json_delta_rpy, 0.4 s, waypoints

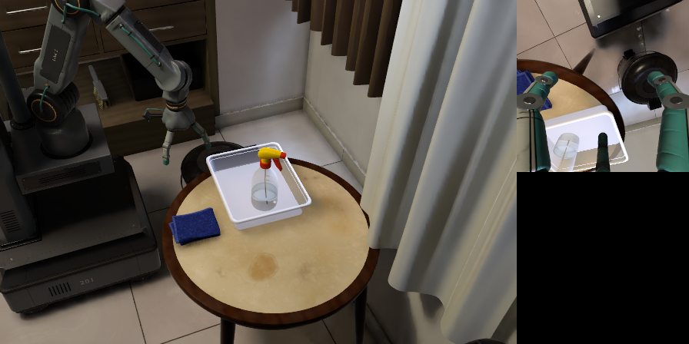R 386 -233 610, 1 1 -100, 77 63 1, 141, tips 0 -78 147, 68 39 147, -68 39 147. Camera 131 -1451 1666, 28 67 -69, 93 -37 2

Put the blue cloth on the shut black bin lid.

{"arm": {"position": {"x": -23.8, "y": -168.8, "z": -18.8}, "rotation": {"roll": -0.7, "pitch": 0.6, "yaw": -10.8}, "thumb": {"thumb_x": 0.0, "thumb_y": 0.1, "thumb_z": 0.0}, "index": {"index_x": -0.4, "index_y": 0.2, "index_z": 0.3}, "middle": {"middle_x": 0.1, "middle_y": 0.0, "middle_z": 0.0}}}
